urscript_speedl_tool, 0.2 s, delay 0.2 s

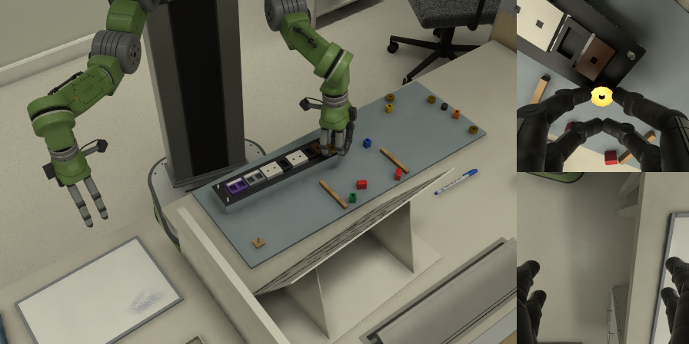R -421 1037 868, 0 100 0, 60 0 -80, 126, tips 18 -74 147, 18 74 147, -18 74 147, -18 -74 147. L 183 1061 1042, 12 99 -6, 43 0 90, 18, tips 19 16 146, 18 -19 146, -18 -6 143, -18 6 143. Base. Camera 1129, -1 74 67, 100 2 0

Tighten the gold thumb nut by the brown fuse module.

speedl(in_tool([0.000, 0.000, 0.000, 0.00, 0.00, 0.00]), a=5) # right
rq_move(0) # right
set_thumb([0.000, 0.000, 0.000]) # right
set_index([0.000, 0.000, 0.000]) # right
set_middle([0.000, 0.000, 0.000]) # right
set_ring([0.000, 0.000, 0.000]) # right
speedl(in_tool([0.000, -0.003, 0.000, 0.03, -0.03, 0.13]), a=5) # left
rq_move(207) # left
set_thumb([0.000, 0.006, 0.001]) # left
set_index([0.000, -0.005, 0.001]) # left
set_middle([0.000, -0.007, 0.001]) # left
set_ring([0.000, 0.005, 0.001]) # left
set_base([0.000, 0.000, 0.00])
